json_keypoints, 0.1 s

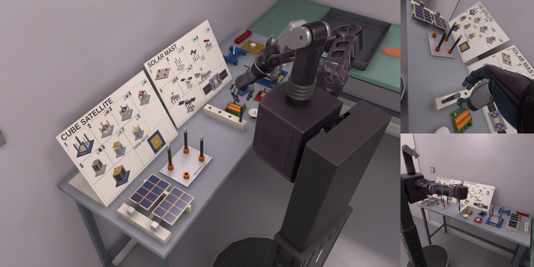R 389 -190 157, 0 0 -100, 57 82 0, 26, tips 13 20 105, 20 59 105, 6 59 105, -8 34 55, -18 33 50. Base. Camera -336 673 1099, 52 -46 -71, -66 -75 0
{"arm": {"points": [388.6, -189.5, 276.7, 375.5, -209.0, 156.8, 401.9, -171.0, 156.6], "thumb": [12.8, 19.8, 104.6], "index": [20.0, 58.5, 105.1], "middle": [5.5, 58.9, 105.4], "ring": [-8.4, 33.8, 55.5], "little": [-18.3, 33.1, 49.5]}, "base": [0.0, 0.0, 0.000]}

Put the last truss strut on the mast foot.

{"arm": {"points": [388.6, -189.3, 245.6, 375.5, -208.8, 125.6, 402.0, -170.7, 125.5], "thumb": [12.1, 19.8, 104.6], "index": [19.9, 58.1, 105.2], "ring": [-8.5, 34.1, 54.7], "little": [-18.1, 33.1, 49.6]}}
